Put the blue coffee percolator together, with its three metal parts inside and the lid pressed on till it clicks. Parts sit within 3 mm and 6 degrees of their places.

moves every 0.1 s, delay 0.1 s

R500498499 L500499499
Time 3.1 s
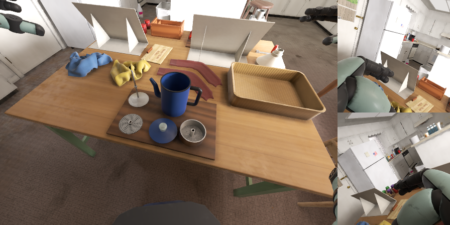C553 R572524322404519519517489598081t513490603i518589604m503590605e617587261 L448517304562539569570512430081t513510603i518411604m503411605e374512221

L500499499500500499500
L500499498499501497500
L502500498497503492500
R499499498 L504501498494505486500
L507501497492506481500
L509499495490508475500
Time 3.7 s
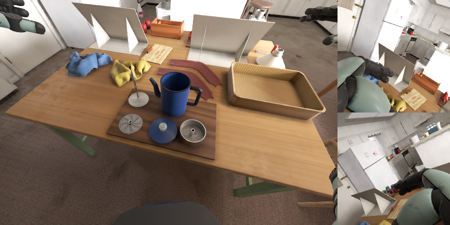C553 R572524322404519519517489598081t513490603i518589604m503590605e617587261 L450517303571532563567496426081t513510603i518411604m503410605e373515221

L512496494487510468500
L514491492485512462500
L514484491483514456500e491520503
L513476490481516450500e491524508
L509466490478517444500e492525511
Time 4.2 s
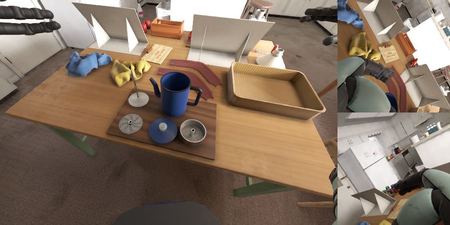C553 R572524321404519519517489598081t513490603i518589604m503590605e617587261 L459511299590487541526439425081t513510603i518411604m503410605e368525223

L502458492475519439500e492527513
L492451496473521434500
R500498499 L479450504471522431500
L467454514468523429500
L459463525466524428500
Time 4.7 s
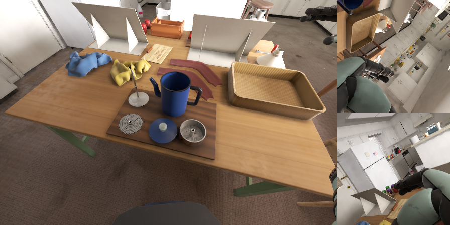C553 R572524321404519519517489598081t513490603i518589604m503590605e617587261 L453485299540419542420446473081t513510603i518411604m503410605e366539232

L454477537465523428500
L455495549463522429500
L463515557461520432500e512519539
L477534560460517437500e514514538
L492548557460514442500e517510538
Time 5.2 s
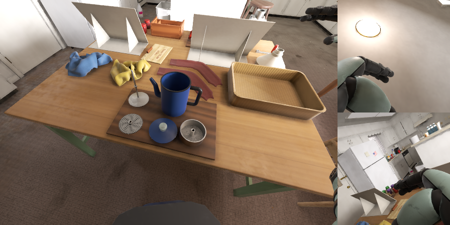C553 R572524322404519519517489598081t513490603i518589604m503590605e617587261 L430481323477455586418557508081t513510603i518411604m503410605e369548247

L507559551459510448500e519506538
L520565541459506456500e522502537
L529566528460503465500e523499534
L535563516461500473500e524495532
L536558505464498481500e525494530
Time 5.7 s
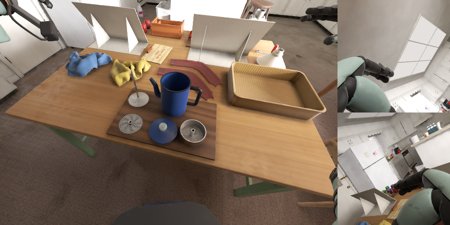C553 R572524321404519519517489598081t513490603i518589604m503590605e617587260 L437520349494552585496585447081t513510603i518411604m503410605e382551269

L534550497468497487500e523493526
L530542492472497492500e522492522
L526535489477497497500e520492518
L520527487481497500500
L515520487485497501500
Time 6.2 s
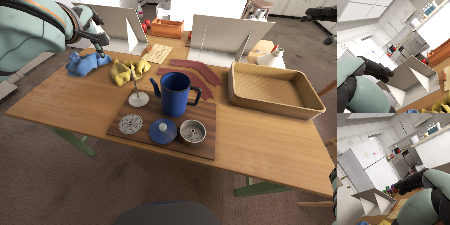C553 R572524321404519519517489598081t513490603i518589604m503590605e616587260 L454547346502588547513546412081t513510603i518411604m503410605e392547280

L511514490489498502500
L507508493492499502500
L503504495
hold
hold
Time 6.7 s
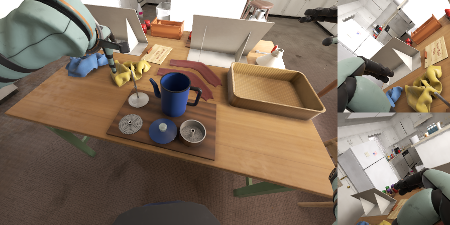C553 R572525322404519519517489598081t513490603i518589604m503590605e616587260 L459554342498594533514533407081t513510603i518411604m503410605e396546283

L499498499
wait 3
L499498498
L499497497
hold
hold
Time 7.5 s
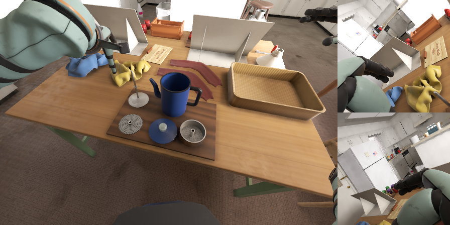C553 R572525321404519519517489598081t513490603i518589604m503590605e616587260 L458553342498594533514533407081t513510603i518411604m503410605e395545283

hold
L501503507500503500500t500495501i500505501m500505500
L503509516500507501500t500490501i500510501m500511500
L504514521501511502500t500489501i500512501m500512500
L505516523502515502500t500487500i500512500m500512500
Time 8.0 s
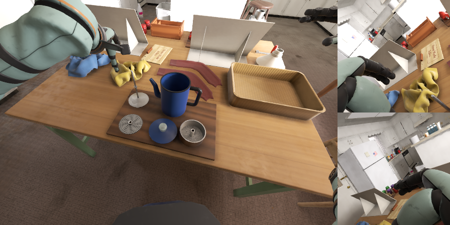C553 R575526319404519520518489598081t513490603i518589604m503590605e619588258 L463558345500595533506533406074t513504605i518418606m503417605e399549283

L505518523502517502500t500488500i500511500m500512500
L504521521502518502500t500488500i500511500m500512500
L503523518503518501500t500493500i500510500m500511500
L503524514503516501500t500490499i500505499m500502499
L501521508502511501500t500499500i500502500m500501500
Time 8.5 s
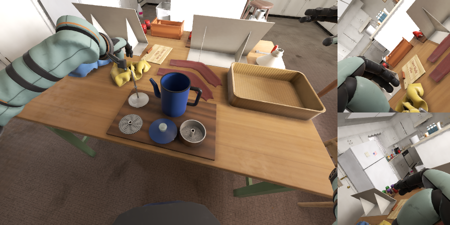C553 R572525321404519519517489598081t513490603i518589604m503590605e616587260 L463569359506594534476535409042t513489605i518435606m503434605e396560282

L500515503501506501500t500497500i500502500m500503500
L500507500t500492499i500507499m500505500
Lt502477495i500516497m500509498
L499499498t500497500i500502500m500501500
Lt500506501i500495501
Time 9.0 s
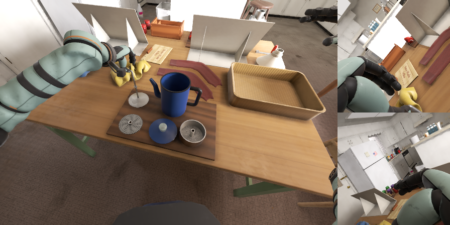C553 R572525321404519519517489598081t513490603i518589604m503590605e617587260 L463574360508593535468535412016t514472602i518446604m503441604e396564281

L499499499t499506502i500497501m500501501
L499504500t499499501i500503501m500504501
L499510500t500496500i500504500
L500514499t500495500i500504500m500505500
L500515499t500496500i500505500m500506500
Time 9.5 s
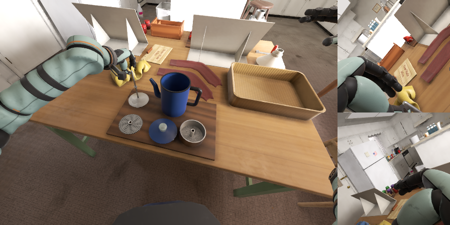C553 R572525321404519519517489598081t513490603i518589604m503590605e616587260 L463579361508593535469535412021t513477604i518444605m503443606e396567280

L499513499m500506500
L499509499t500496500i500505500m500505500
L500504499t500496500i500506500m500506500
L500501499t500496500i500506500m500506500
Lt500496500i500506500m500506500
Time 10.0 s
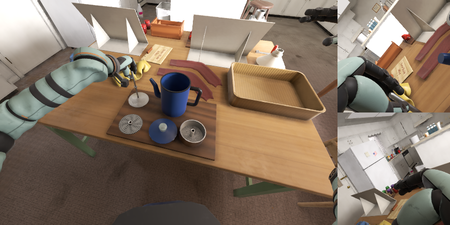C553 R572525321404519519517489598081t513490603i518589604m503590605e617587260 L463584361508593535468536412009t513472604i518451606m503450606e396570279

Lt500496500i500506500m500506499
Lt500496500m500505499
Lt500498499i500502499m500502499
Lt500496498i500502498
Li500501498
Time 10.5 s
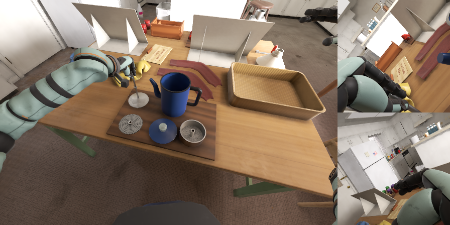C553 R572525321404519519517489598081t513490603i518589604m503590605e617587260 L463584361508593535469535412001t513470605i518457606m503455606e396570279

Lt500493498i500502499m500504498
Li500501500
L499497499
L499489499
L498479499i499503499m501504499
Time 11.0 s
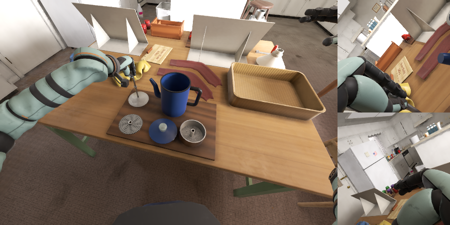C553 R572525321404519519517489598081t513490603i518589604m503590605e616587260 L463582361508593535469535412000t513468604i518458606m503455606e396569280

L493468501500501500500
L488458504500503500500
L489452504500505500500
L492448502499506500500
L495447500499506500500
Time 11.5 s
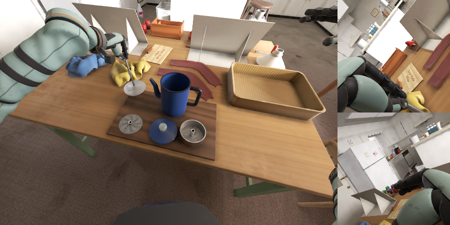C553 R572525321404519519517489598081t513490603i518589604m503590605e617587260 L459563363509594534464535414000t513468604i517458605m503455606e395559281

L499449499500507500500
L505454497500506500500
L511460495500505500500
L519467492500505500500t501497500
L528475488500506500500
